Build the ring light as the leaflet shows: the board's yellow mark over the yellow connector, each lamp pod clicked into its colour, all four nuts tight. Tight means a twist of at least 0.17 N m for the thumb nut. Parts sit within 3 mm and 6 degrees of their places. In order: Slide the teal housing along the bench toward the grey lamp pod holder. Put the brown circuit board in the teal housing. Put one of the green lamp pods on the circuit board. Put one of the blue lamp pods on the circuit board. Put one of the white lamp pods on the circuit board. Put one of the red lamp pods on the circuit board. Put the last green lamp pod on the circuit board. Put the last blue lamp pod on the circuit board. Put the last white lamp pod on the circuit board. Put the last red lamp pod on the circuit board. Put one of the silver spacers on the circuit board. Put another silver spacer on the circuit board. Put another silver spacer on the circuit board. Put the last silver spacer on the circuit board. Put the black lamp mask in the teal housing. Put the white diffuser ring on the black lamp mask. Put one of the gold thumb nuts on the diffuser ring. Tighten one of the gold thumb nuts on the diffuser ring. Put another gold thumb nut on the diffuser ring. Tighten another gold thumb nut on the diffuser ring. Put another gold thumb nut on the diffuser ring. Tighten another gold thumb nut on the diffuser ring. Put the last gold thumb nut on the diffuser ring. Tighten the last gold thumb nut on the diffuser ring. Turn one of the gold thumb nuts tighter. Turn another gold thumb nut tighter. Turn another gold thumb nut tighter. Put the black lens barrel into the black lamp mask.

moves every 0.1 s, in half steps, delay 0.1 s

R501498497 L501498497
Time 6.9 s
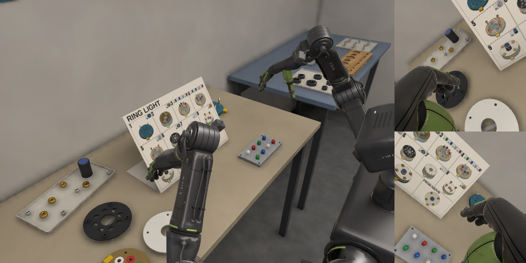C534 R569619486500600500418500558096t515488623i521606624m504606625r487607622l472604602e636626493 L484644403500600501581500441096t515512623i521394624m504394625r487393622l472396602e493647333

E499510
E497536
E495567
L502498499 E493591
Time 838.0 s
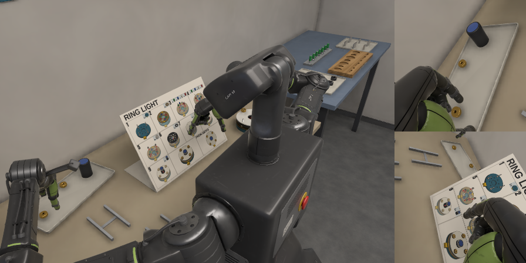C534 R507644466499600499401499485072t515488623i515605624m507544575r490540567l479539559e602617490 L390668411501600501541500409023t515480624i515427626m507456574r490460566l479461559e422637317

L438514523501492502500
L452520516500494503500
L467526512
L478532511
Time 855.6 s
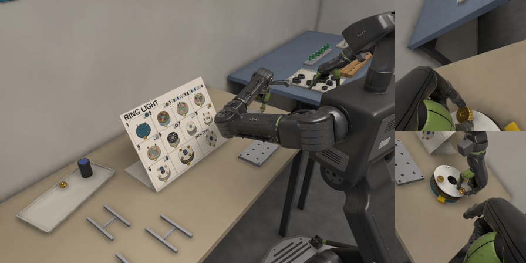C534 R635644544499600499402499520072t515488623i515605624m507544575r490540567l479539559e733617535 L577675560499600501477500403011t515472624i515438626m507456565r490458558l478459553e527643475

L498500496
L497500498
L498502499
L499502497
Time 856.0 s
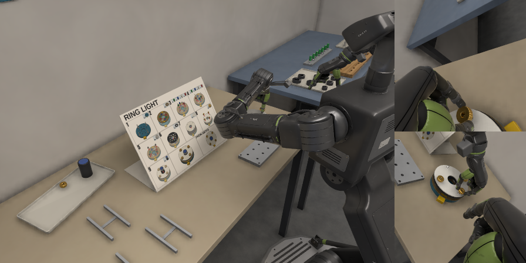C534 R635644544499600499402499520072t515488623i515605624m507544575r490540567l479539559e733617535 L577676560499600501477500403011t515472624i515438626m507456565r490458558l478459553e527643475

L499502497
hold
L499500497
L499502497
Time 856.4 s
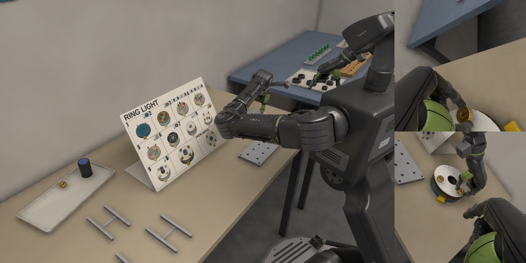C534 R635644544499600499402499520072t515488623i515605624m507544575r490540567l479539559e733617535 L577676560499600501477500403011t515472624i515438626m507456565r490458558l478459553e528644475

hold
hold
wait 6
Lt500494499i501505499
Lt500499500i500501500
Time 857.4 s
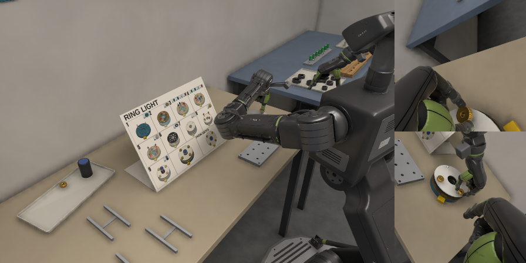C534 R635644544499600499402499520072t515488623i515605624m507544575r490540567l479539559e733617535 L577677560499600501477500403011t515472624i515438626m507456565r490458558l478459553e528644475

Lt500502500i500499500
Lt500504500i499497500
Lt500505500i500493500m500500501r500500501l500500501
Lm500502503r500502503l501502503
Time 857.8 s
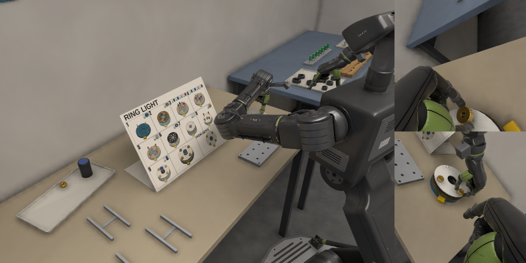C534 R635644544499600499402499520072t515488623i515605624m507544575r490540567l479539559e733617535 L577677560499600501477500403015t515475625i515435626m507456565r490458558l478459553e528644475

Lt500500499m500503504r500503504l500501503
Lt500498500m499500506r500502504
Li500500499m499499506l500500502
Lm500500503r500500502
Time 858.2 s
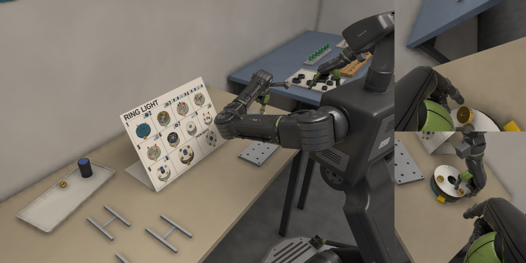C534 R635644544499600499402499520072t515488623i515605624m507544575r490540567l479539559e733617535 L577677560499600501477500403018t515476624i515430626m506458570r490461562l478460556e528644475

L498498496m500500502r500500502l500500502
L499498494499500497500m500499502r500500502l500500502
L499498494r500499502l501501502
L498498496r500499502
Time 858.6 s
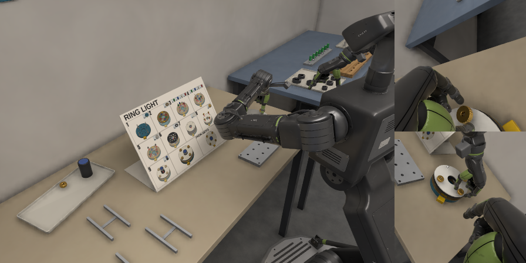C534 R635644544499600499402499520072t515488623i515605624m507544575r490540567l479539559e733617535 L577677559500600500477500403017t515476625i515430625m506457574r490461565l478460558e527644475

hold
hold
Lt500494500i500504500
hold
Lt500495500
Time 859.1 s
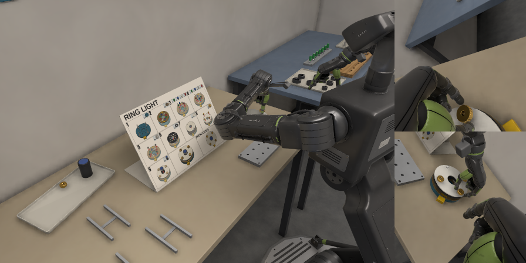C534 R635644544499600499402499520072t515488623i515605624m507544575r490540567l479539559e733617535 L577677559500600500477500403014t515473625i515432625m506456574r490460566l479461559e527644474

Lt500500499i500504500
hold
Li500504500
Lt500496499i500502499
Lt501492499i501506498m500500497r500500497l500500498
hold
